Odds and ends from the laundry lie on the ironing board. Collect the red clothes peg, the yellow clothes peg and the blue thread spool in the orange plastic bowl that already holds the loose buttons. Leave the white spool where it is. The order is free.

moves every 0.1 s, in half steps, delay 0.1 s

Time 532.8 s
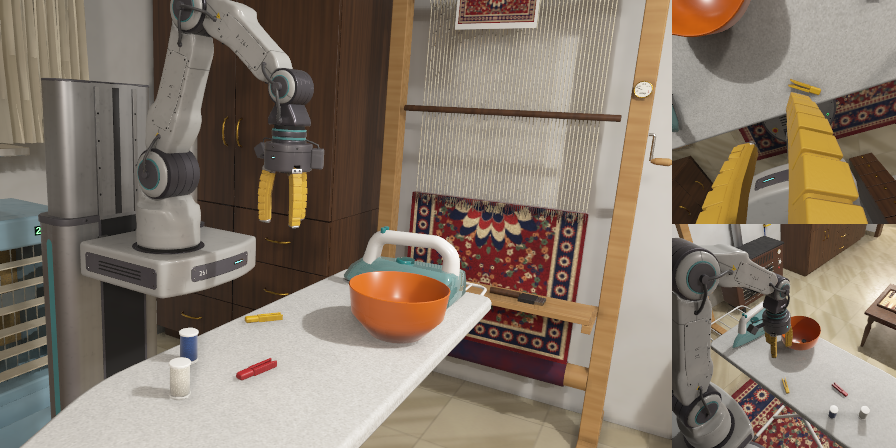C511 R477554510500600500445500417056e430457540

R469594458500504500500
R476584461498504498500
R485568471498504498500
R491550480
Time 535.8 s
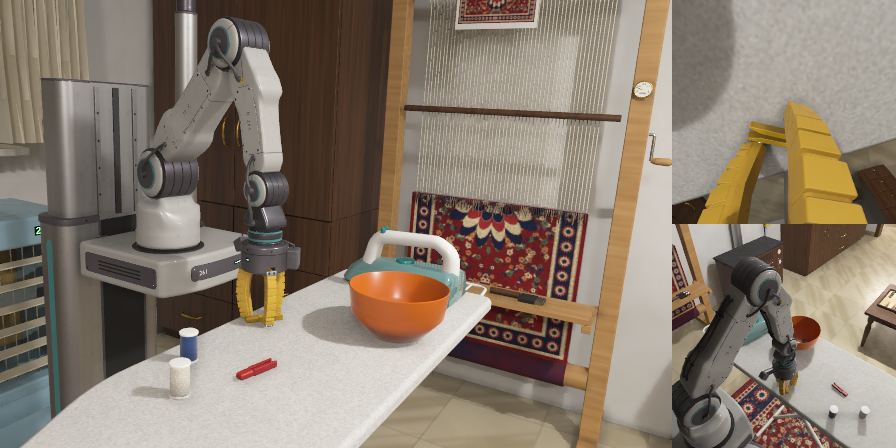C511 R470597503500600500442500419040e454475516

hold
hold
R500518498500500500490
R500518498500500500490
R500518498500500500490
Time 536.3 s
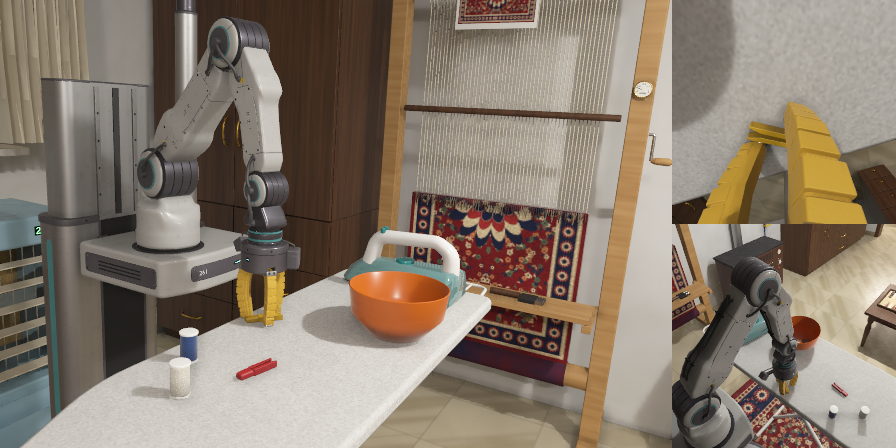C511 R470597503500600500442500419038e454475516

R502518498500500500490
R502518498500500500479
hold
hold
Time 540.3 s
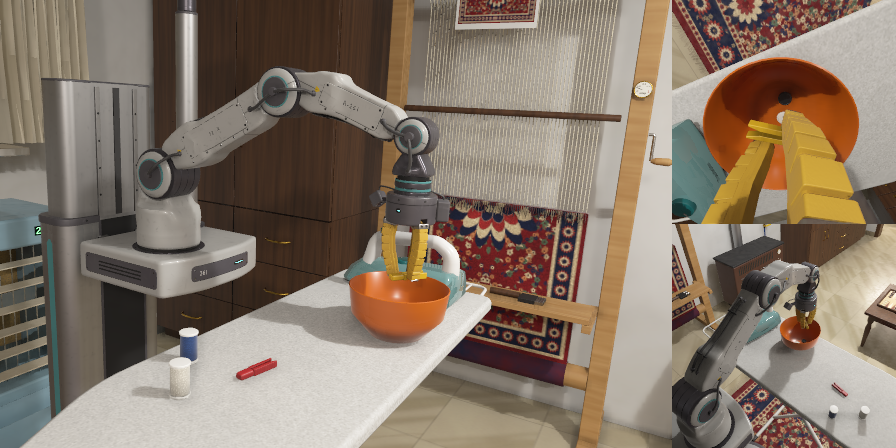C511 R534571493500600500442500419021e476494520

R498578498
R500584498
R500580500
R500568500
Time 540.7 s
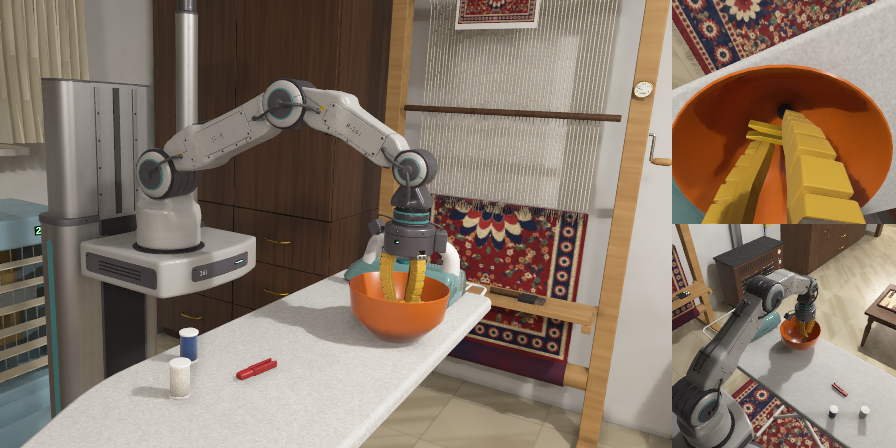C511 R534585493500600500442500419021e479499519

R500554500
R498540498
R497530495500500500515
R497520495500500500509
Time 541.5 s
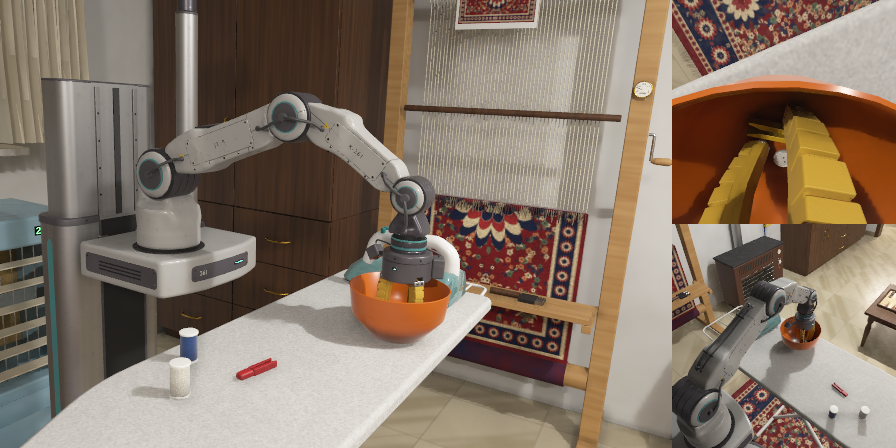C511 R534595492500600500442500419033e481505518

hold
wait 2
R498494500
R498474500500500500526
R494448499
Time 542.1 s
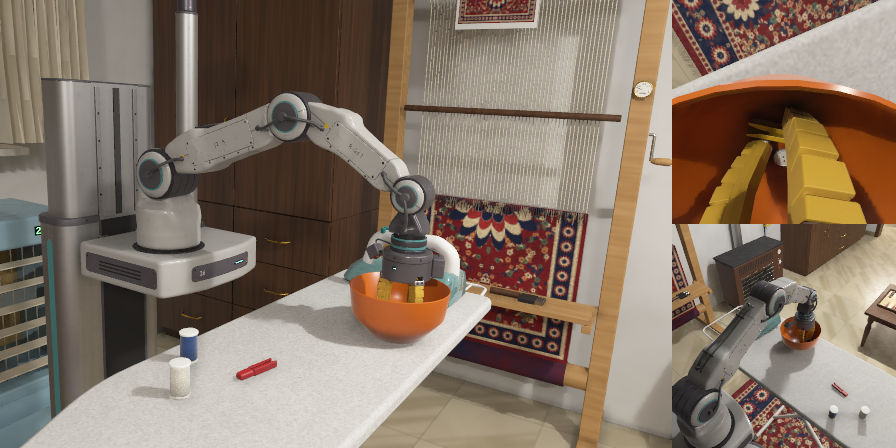C511 R534594492500600500442500419028e481505518

R490428496
R478416488500498500500
R465416478500494500500
R445432464500490500500
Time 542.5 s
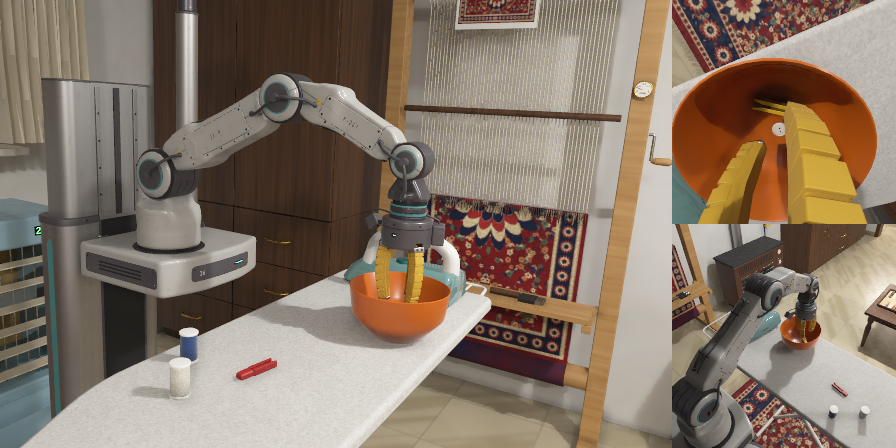C511 R532578491500600500442500418044e476495519

R425454451500488500500
R413482440500484500500
R410504436502482502500
R410518434502480502500
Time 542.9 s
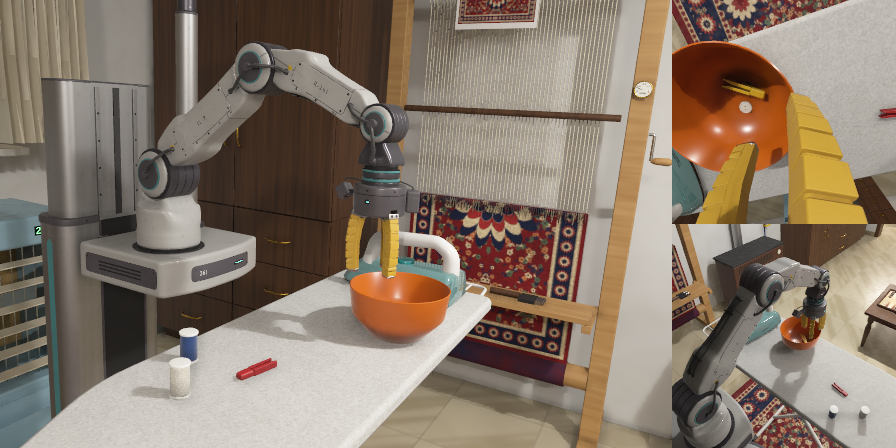C511 R517565481501600499450500413056e464483516

R412522434500480500500
R409526438500480500500
R409530438500480500500
R409534438500480500500
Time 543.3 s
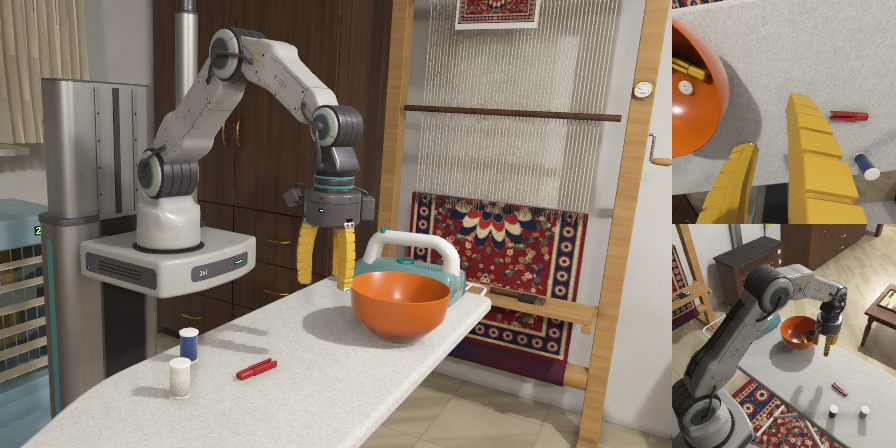C511 R498567468500600500464500407056e454479509

R411536440500480500500
R422536448500482500500
R436536457500486500500
R458534471500490500500
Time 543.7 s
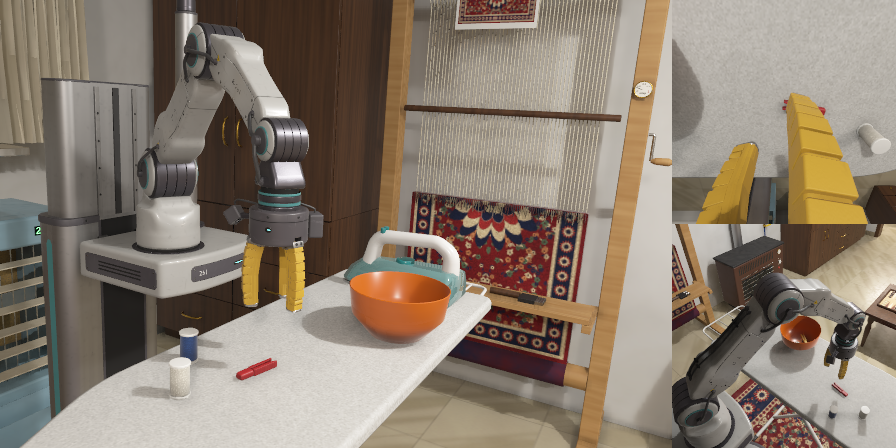C511 R479573455500600500478500402056e446480502

R476534486500494500500
R491524494
hold
hold
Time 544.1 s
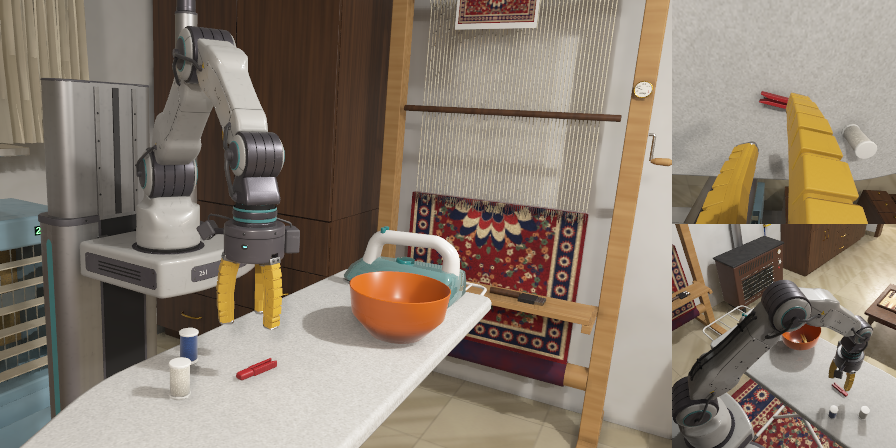C511 R472578451500600500483500401056e443482498

hold
R500510500
hold
R502512502
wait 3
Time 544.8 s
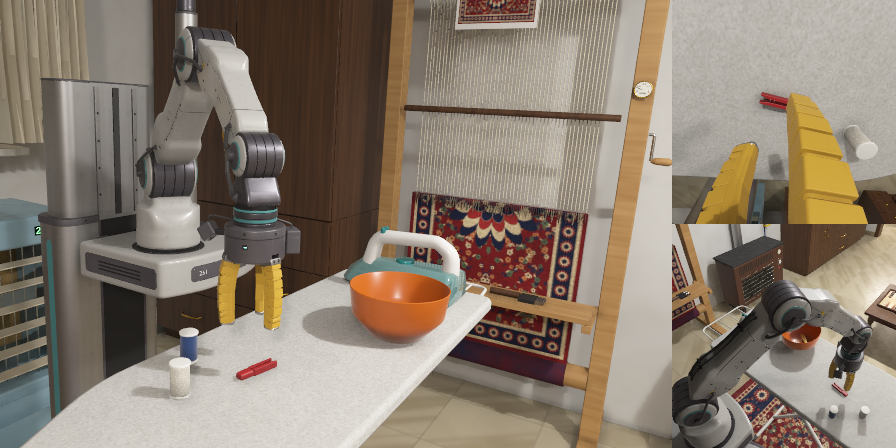C511 R472578451500600500483500401056e443482498

R500522498500498500482
R500538498
R502554502
R501564504
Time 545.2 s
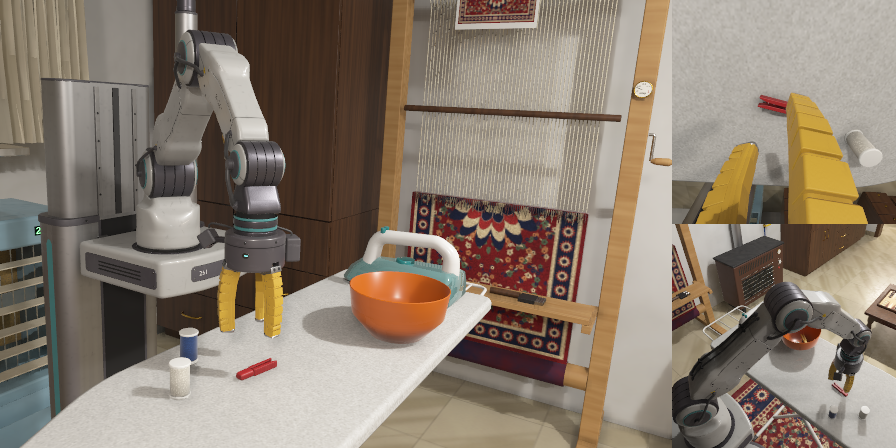C511 R473582451500600500484500401054e444483497

R500566502
R500560498
R501550496
R500542498
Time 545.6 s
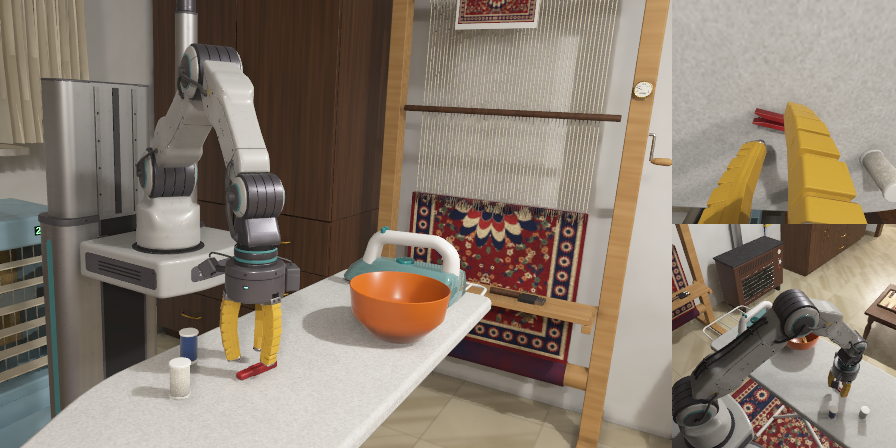C511 R473593451500600500484500401039e447489493

R498534500
R498528502
hold
hold
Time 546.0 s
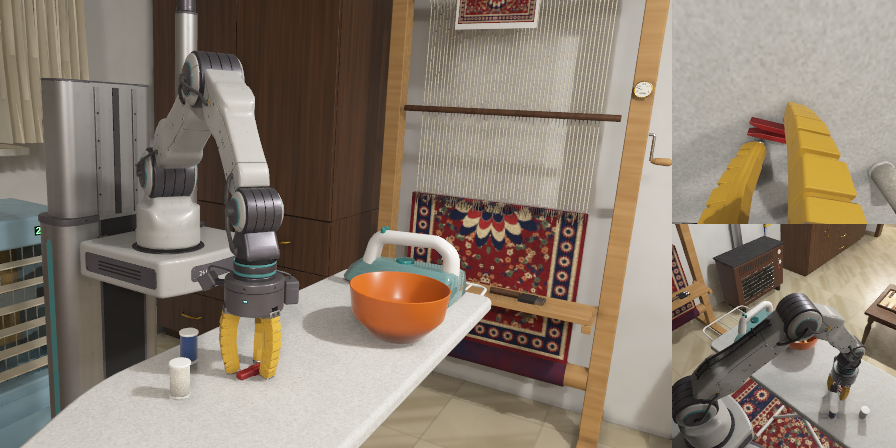C511 R473597451500600500484500401039e448492491

R500516500500500500490
R500516500500500500490
R500516500500500500490
hold
R500516500500500500490
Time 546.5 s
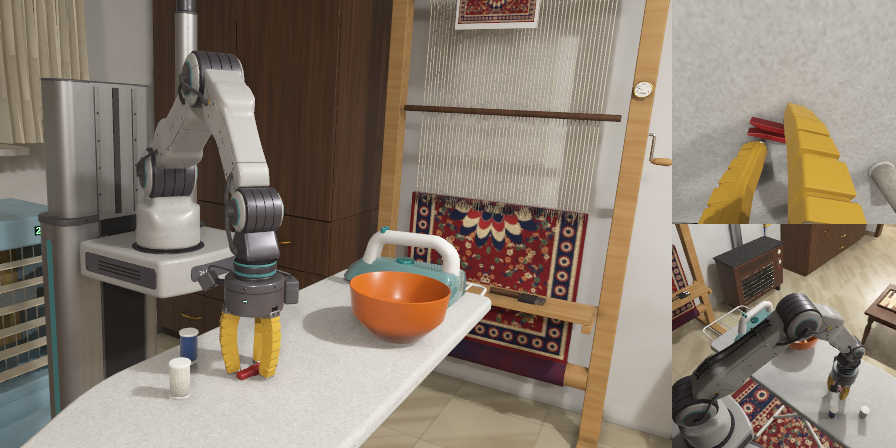C511 R473597451500600500484500401034e448492491

R500516500500500500490
R500516500500500500490
R500516500500500500490
R500516498500500500480
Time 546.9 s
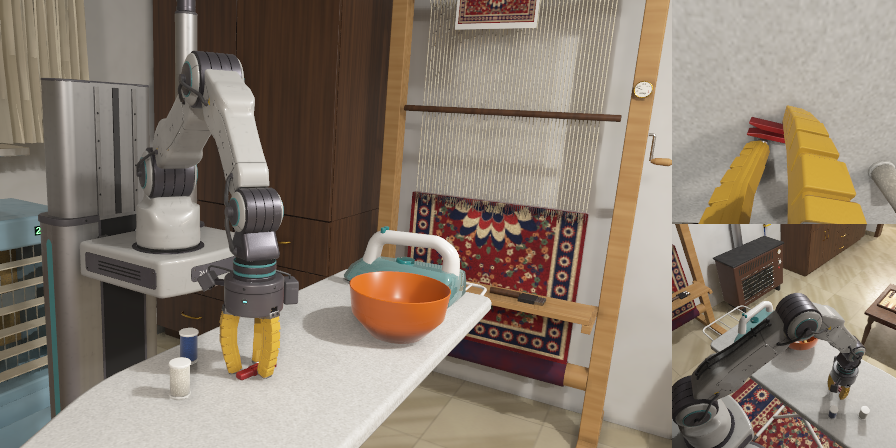C511 R473597451500600500484500401029e448492491

hold
hold
R500514498
hold
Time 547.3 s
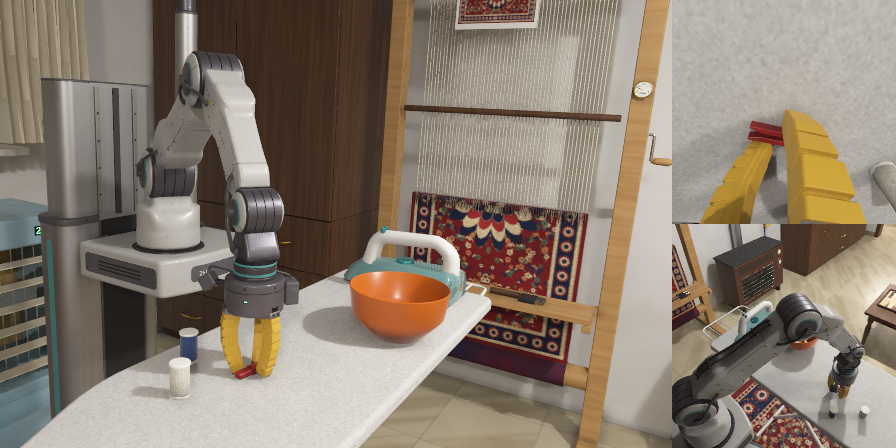C511 R473598451500600500484500401025e448492491

hold
hold
hold
hold
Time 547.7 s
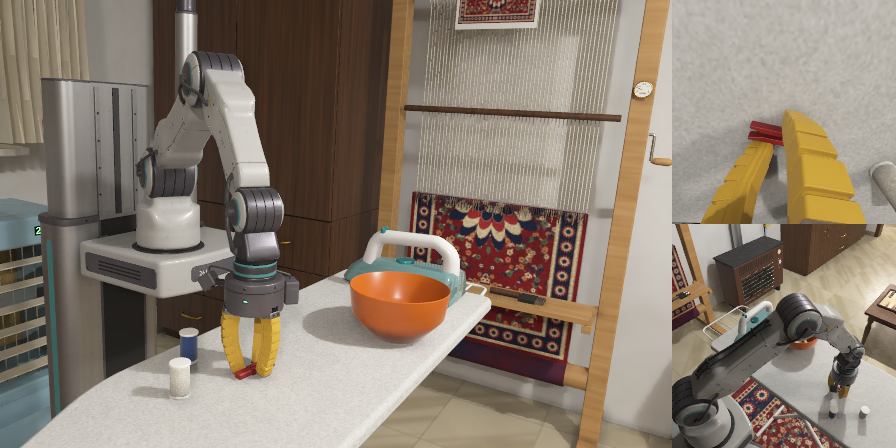C511 R473598451500600500484500401022e448492491

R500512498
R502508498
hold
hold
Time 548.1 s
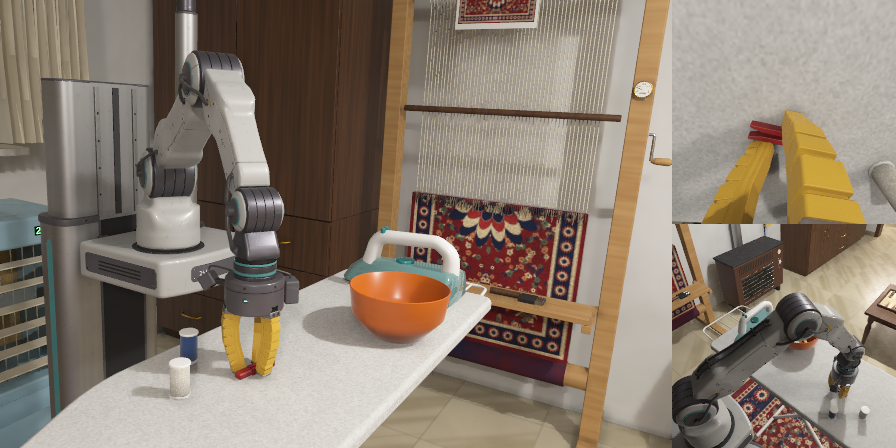C511 R473597451500600500484500401021e448492492

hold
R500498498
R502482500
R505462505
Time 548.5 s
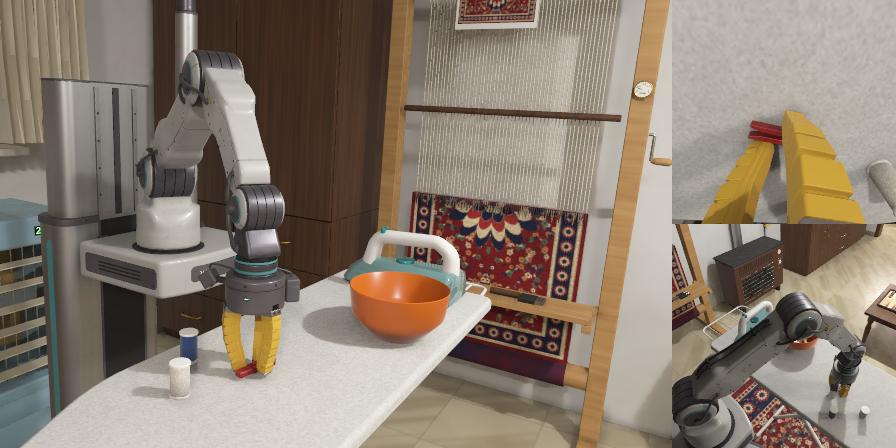C511 R473595450500600500484500401021e448491492

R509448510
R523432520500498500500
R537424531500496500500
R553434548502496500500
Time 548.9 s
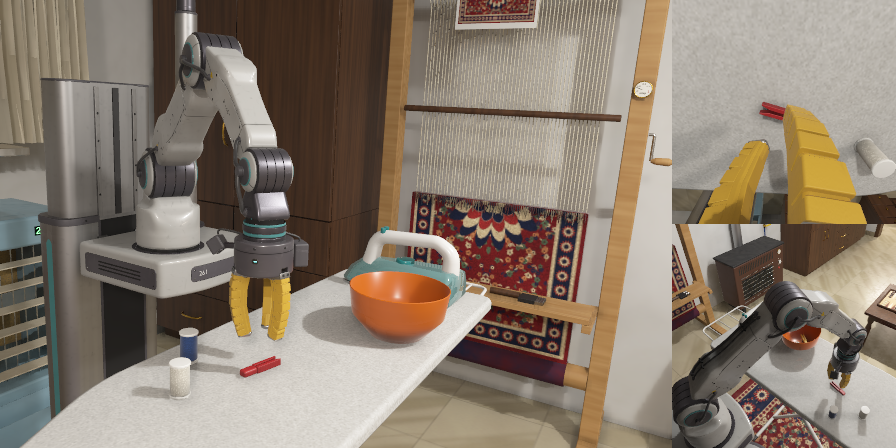C511 R477581454500600499485500401036e446484498

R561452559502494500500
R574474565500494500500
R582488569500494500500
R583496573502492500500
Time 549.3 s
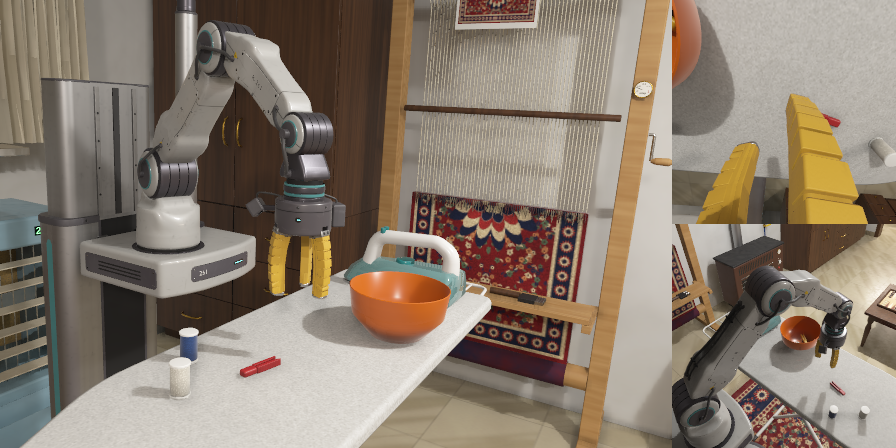C511 R491570467500600500489500401056e450478508

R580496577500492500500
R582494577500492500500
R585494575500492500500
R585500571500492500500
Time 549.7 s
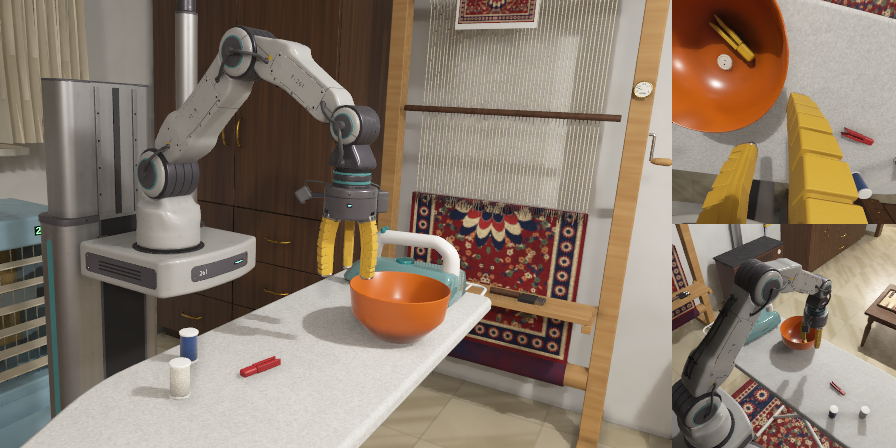C511 R510566483500600500495500400053e459478517

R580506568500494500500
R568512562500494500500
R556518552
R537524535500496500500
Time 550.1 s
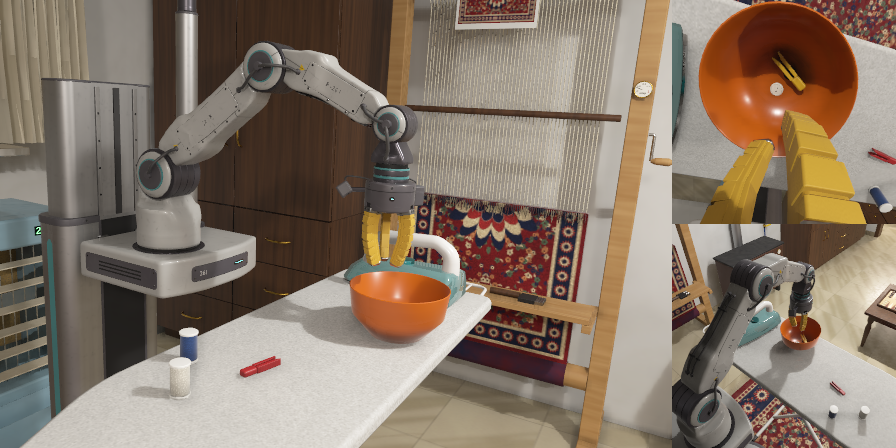C511 R526566498500600500500500400019e469483524

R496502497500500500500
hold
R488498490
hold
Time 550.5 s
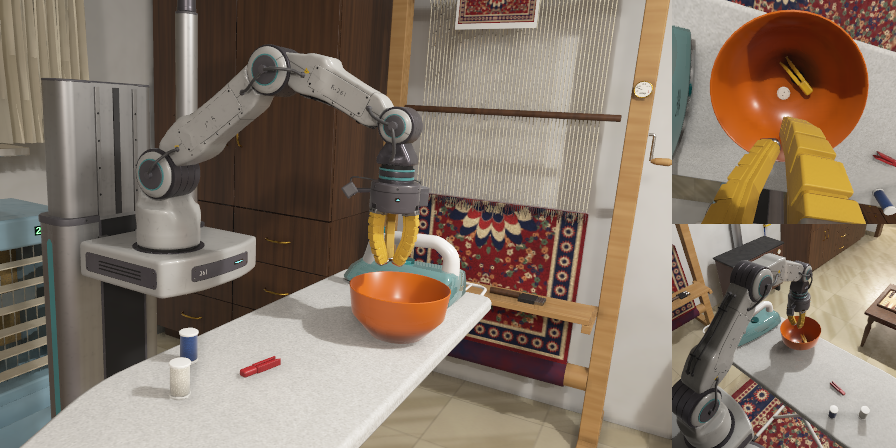C511 R527566499499600500500500400010e470485525

hold
R488512490500502500540
R473514477500502500540
R454516460500504500540
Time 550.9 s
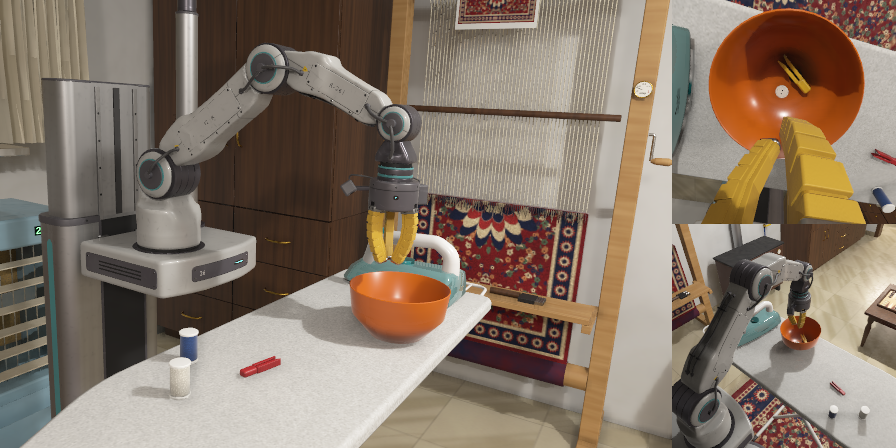C511 R526565498500600500499500400010e470484524

R438518445500506500540
R424520434500508500540
R417520429500508500538
R415518427500508500500
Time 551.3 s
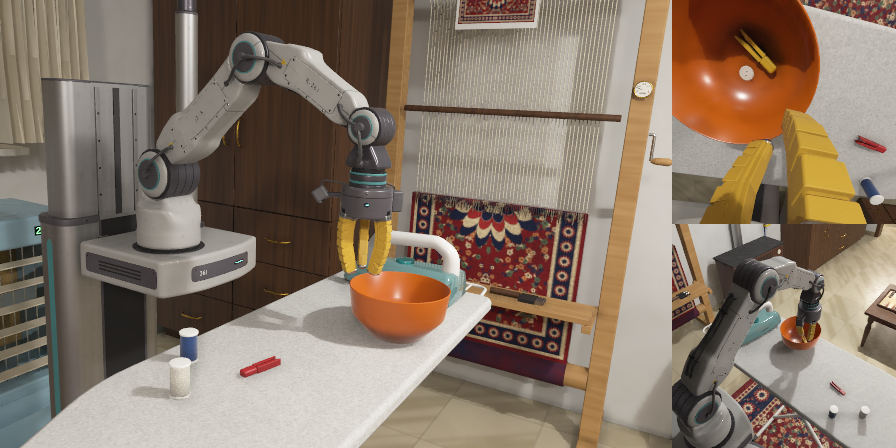C511 R512567486500600500494500400029e463480519

R417518427500508500500
R417520429500508500500
R416524431500510500500
R421526430500510500500
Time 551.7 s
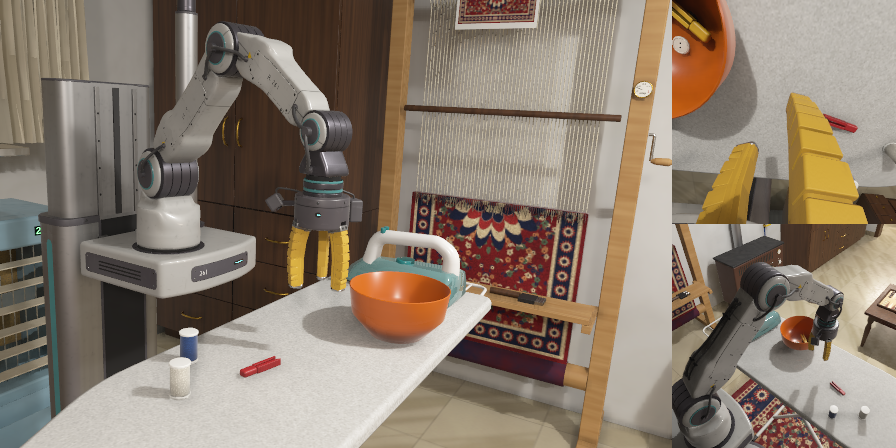C511 R494569470500600500488500401056e453477511

R429528431500508500500
R437534439500508500500
R446538450500506500500
R463538467500504500500
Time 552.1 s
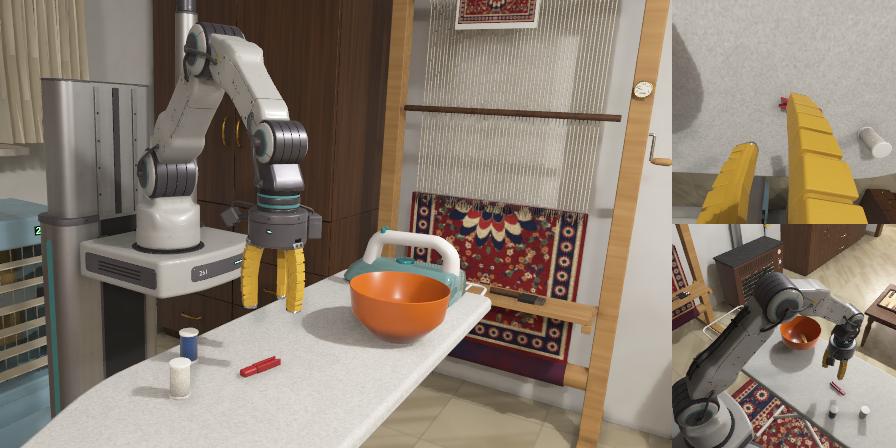C511 R478574456500600500482500402056e446479503

R481532482500504500500
R493524495
hold
hold
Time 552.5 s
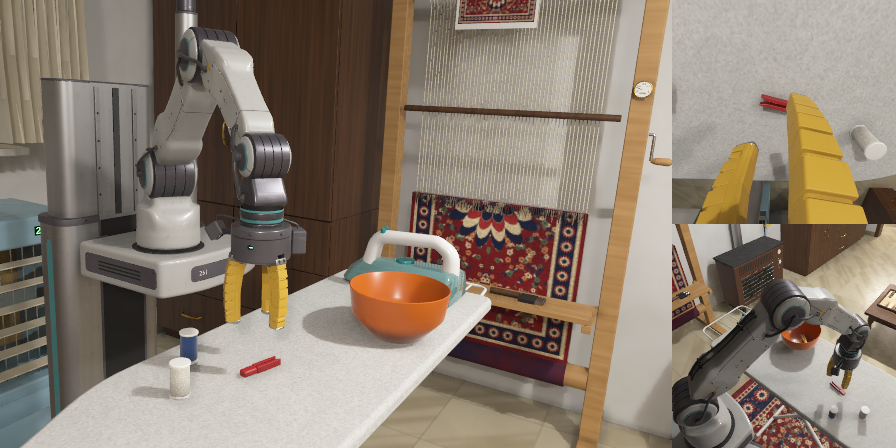C511 R474578453500600501480501402056e445482499

hold
R498522500498500500482
R498536500
R495554503500500500500
R497564504
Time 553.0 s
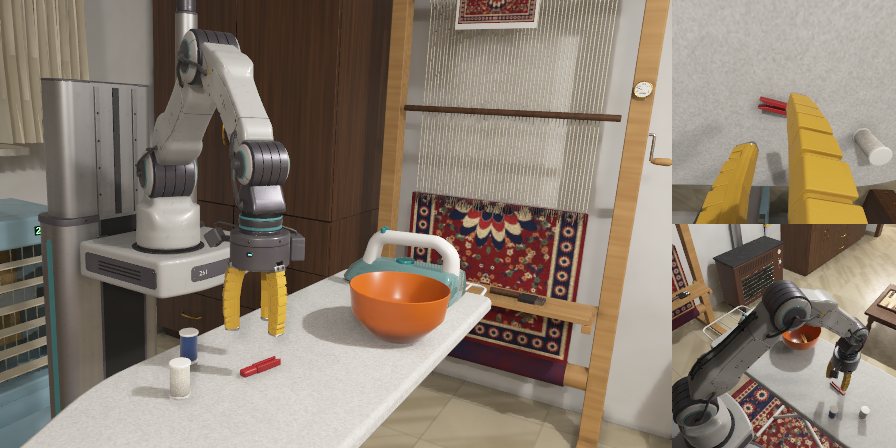C511 R474582453500600500480500402056e445483498

R500566502
R502560500
R502550498
R502542498
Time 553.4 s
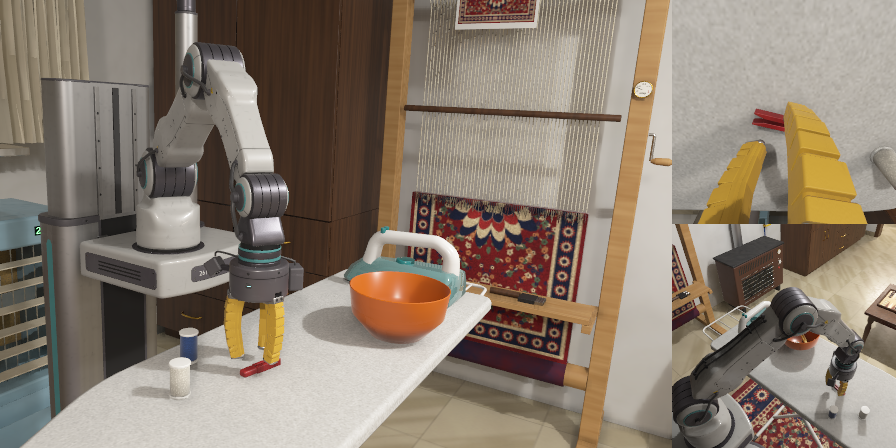C511 R474594453500600500480500402039e448488494

R500532500
R498524500
R498518500
hold
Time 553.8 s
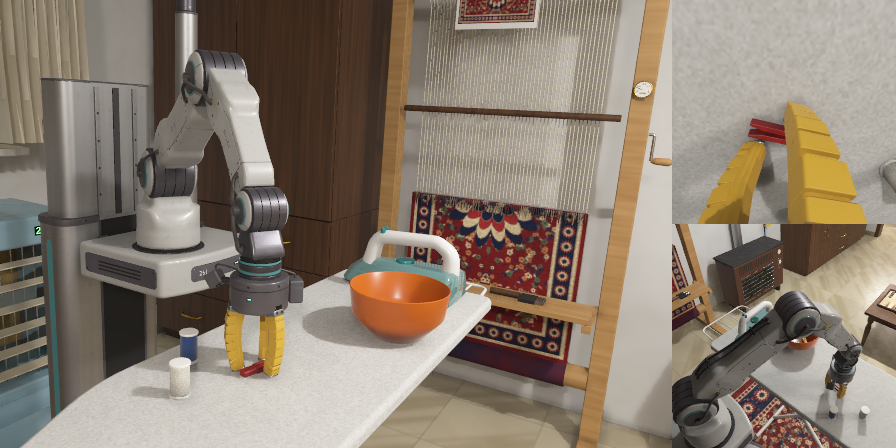C511 R474597453500600500480500402039e449491493

hold
R498516500500500500490
R498516500500500500490
R498516500502500500490
hold
R498516500500500500490
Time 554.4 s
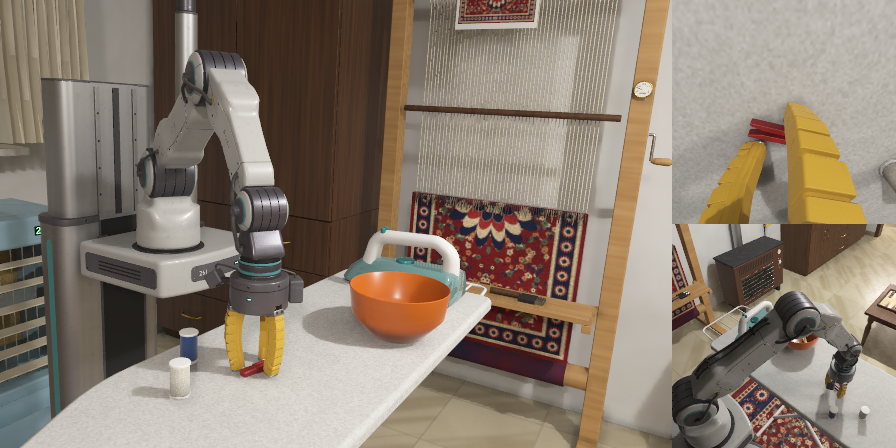C511 R474597453500600500480500402036e449491492

R498516500500500500490
R498516500500500500490
R498514500500500500490
R498514498500500500485
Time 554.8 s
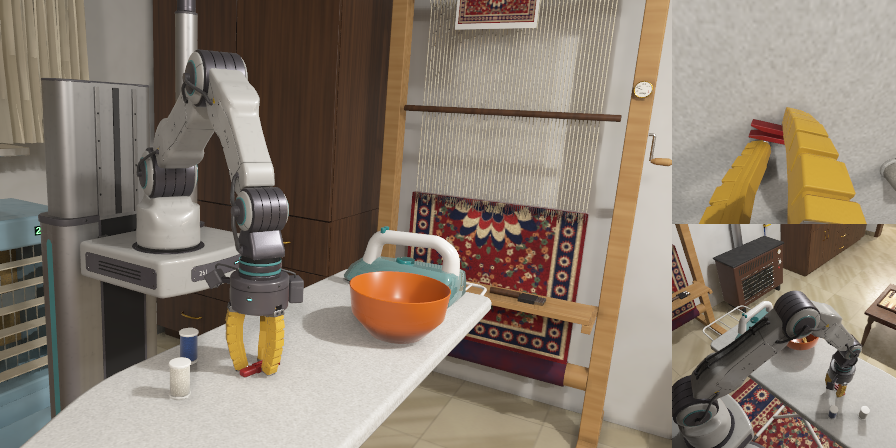C511 R474598453500600500480500402025e449491493

R498514498
hold
hold
hold
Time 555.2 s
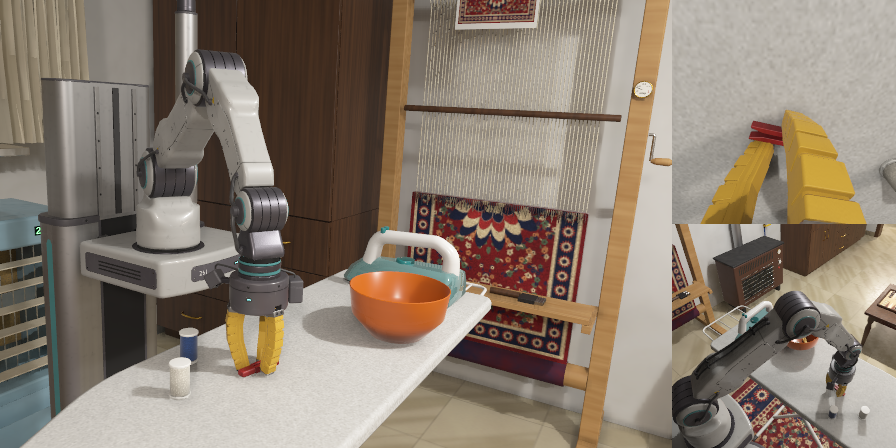C511 R474597453500600500480500402022e449491493

R500510500
R500508500
R500508500502500500490
hold
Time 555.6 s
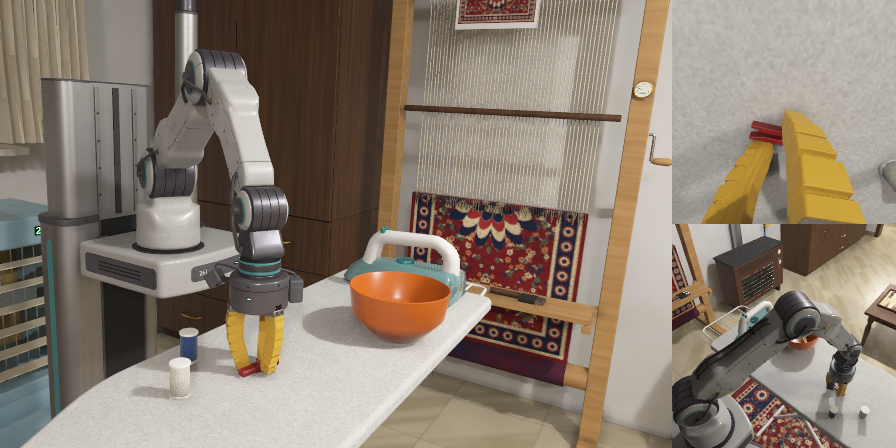C511 R474597453500600500480500402022e449491493

R500510500500500500500
hold
hold
hold
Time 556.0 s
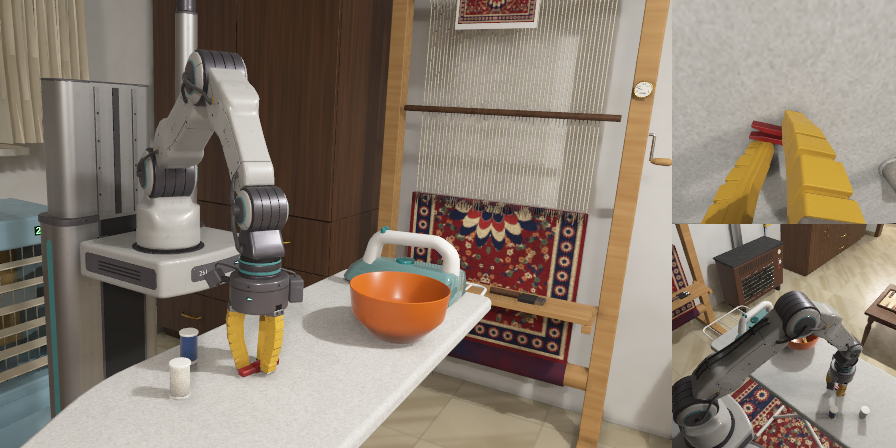C511 R474597453500600500480500402022e449491493

hold
R500502500
R500492502
R500478502
R500470502
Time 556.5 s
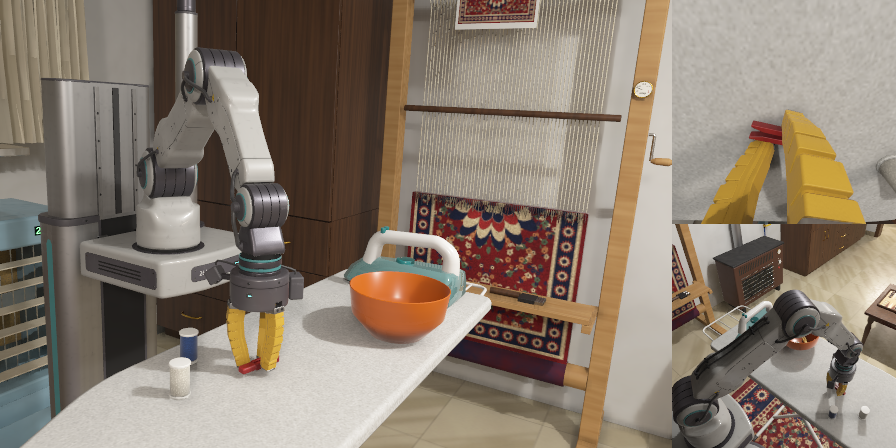C511 R474595453500600500480500402022e448490493

R500474500
R500484500
R500496500
hold
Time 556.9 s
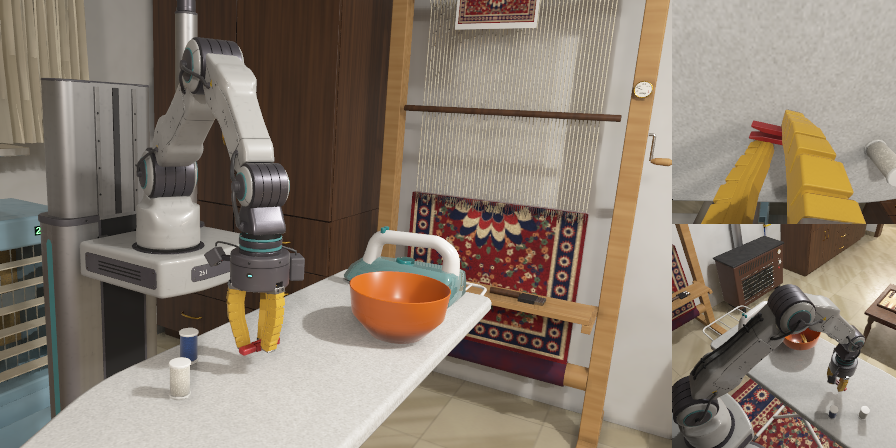C511 R474588453500600500480500402021e447486496

hold
R500500500
R500488502
R507472505
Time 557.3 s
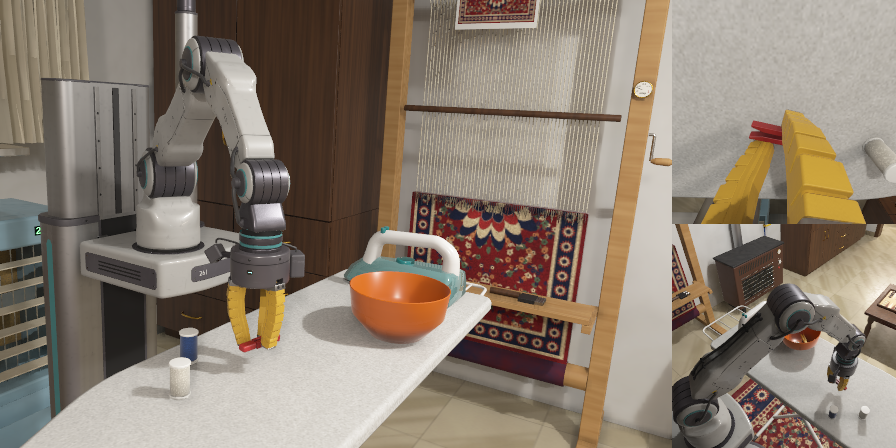C511 R474587453500600500480500402021e446485496

R516460513
R534456528500498500500
R549458543500496500500
R564468556500496500500
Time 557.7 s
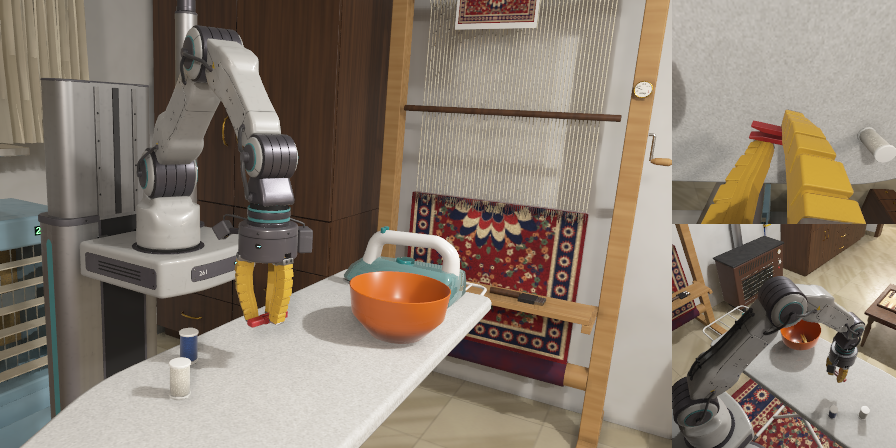C511 R478577456500600500481500402021e446480501

R568478564500494500500
R571488569502494500500
R571494569502494500500
R576496568500492500500
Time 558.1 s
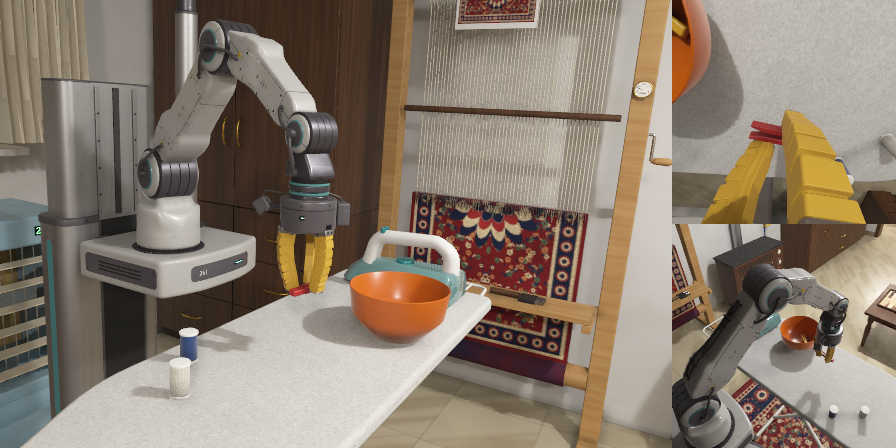C511 R493569470500600500484500401021e452477511

R578496566500492500500
R578500566500492500500
R576504566500492500500
R574506563500492500500
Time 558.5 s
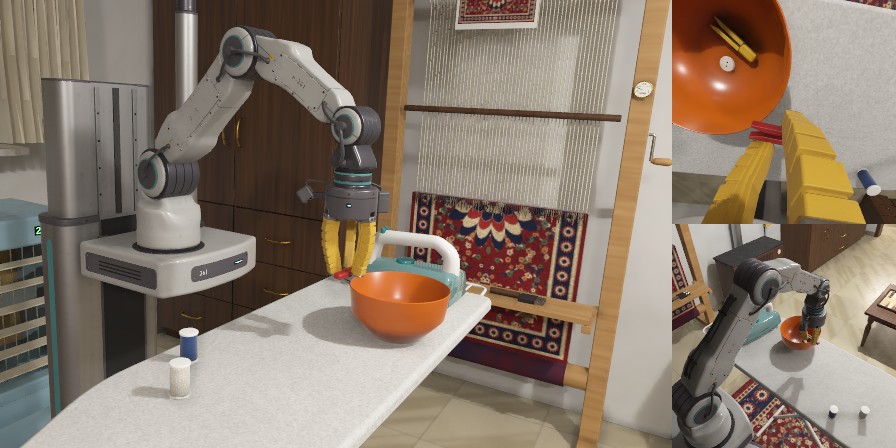C511 R510566485500600500490500400021e460478518

R571506557500494500500
R561512549500494500500
R548516539
R530522525500496498500
